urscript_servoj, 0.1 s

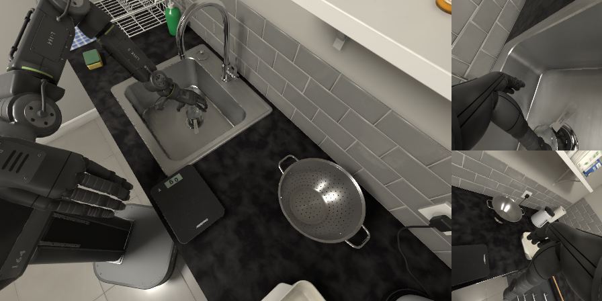R joints 154 11 -98 105 -64 81 -89, 342 67 1324, 0 0 -100, 100 0 0, 81, tips 13 -10 103, 18 89 104, 3 89 105, -11 90 102, -24 88 86. L joints 19 109 -74 114 -11 -17 108, 319 533 895, 2 13 -99, -99 -14 -3, 81, tips 13 18 99, 18 -95 102, 3 -97 101, -11 -97 98, -23 -93 82. Torso joints 779. Camera 544 4 1609, -7 45 -89, 99 14 -1
servoj([2.6964, 0.1849, -1.7071, 1.8377, -1.1213, 1.4130, -1.5575]) # right
rq_move(0) # right
set_thumb([0.013, -0.010, 0.103]) # right
set_index([0.018, 0.089, 0.104]) # right
set_middle([0.003, 0.089, 0.105]) # right
set_ring([-0.011, 0.090, 0.102]) # right
set_little([-0.024, 0.088, 0.086]) # right
servoj([0.3360, 1.9059, -1.2976, 1.9977, -0.1945, -0.3024, 1.8914]) # left
rq_move(0) # left
set_thumb([0.013, 0.018, 0.099]) # left
set_index([0.018, -0.095, 0.102]) # left
set_middle([0.003, -0.097, 0.101]) # left
set_ring([-0.011, -0.097, 0.098]) # left
set_little([-0.023, -0.093, 0.082]) # left
set_torso([0.779])

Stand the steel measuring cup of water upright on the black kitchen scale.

servoj([2.6967, 0.1862, -1.7074, 1.8390, -1.1217, 1.4133, -1.5577]) # right
servoj([0.8043, 1.8587, -1.7194, 1.7857, -0.4925, 0.0059, 1.9944]) # left
set_index([0.018, -0.097, 0.099]) # left
set_middle([0.003, -0.097, 0.102]) # left
set_ring([-0.011, -0.098, 0.098]) # left
set_little([-0.024, -0.095, 0.080]) # left
